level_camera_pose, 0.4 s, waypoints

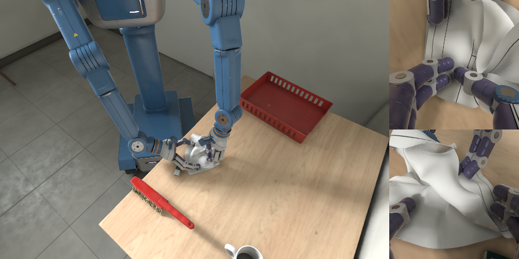R -12 782 461, 91 42 -1, 3 -8 -100, 91, tips 0 -55 146, 12 53 147, -12 52 147. L 50 772 453, -22 97 -9, -40 -1 92, 0, tips 0 7 144, 12 -8 146, -12 -11 147. Camera 799, -1 80 61, 100 2 0
R497695365591542499503492400091t500500500i500500500m500500500 L512693363478597491460499592000t500500500i500500500m500500500

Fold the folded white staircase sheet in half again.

R497696365591543499502494400091m500501500 L509693370470595492456494590000t500502501i500502499m500504498
